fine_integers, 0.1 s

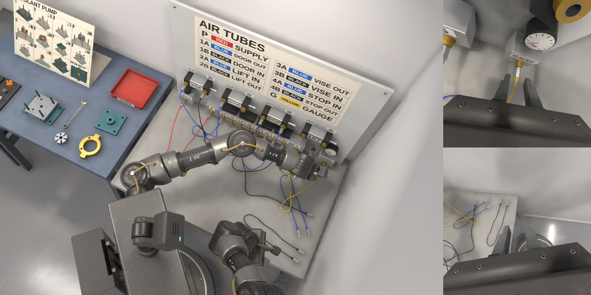R 408 -118 279, 43 -21 -88, -43 -90 0, 28. L 796 173 92, 59 17 -79, 65 -68 34, 28. Base. Camera 110 -330 1692, 18 40 -90, 94 -32 5
40801,-11830,27933,28698,-6554,7258,2791,79582,17309,9195,26182,12040,9784,2840,0,0,0

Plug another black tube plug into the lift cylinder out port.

40763,-11820,27952,28694,-6554,7266,2791,77197,15623,10517,26997,9982,9215,2840,16,0,3
